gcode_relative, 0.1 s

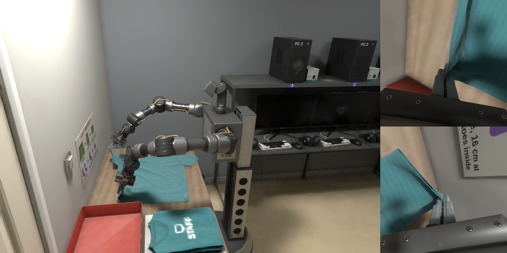R 811 -241 130, 69 1 -73, 73 0 69, 3. L 698 225 77, 40 1 -92, -92 -1 -40, 3. Base. Camera 480 1498 1025, -14 -91 -39, -99 14 2

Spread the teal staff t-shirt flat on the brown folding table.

T1 G91 G1 X-8.9 Y0.3 Z8.4 A0.1 B0.4 C-0.1 S0.0
T2 G91 G1 X-2.6 Y0.4 Z1.5 A0.0 B-0.3 C0.0 S0.0
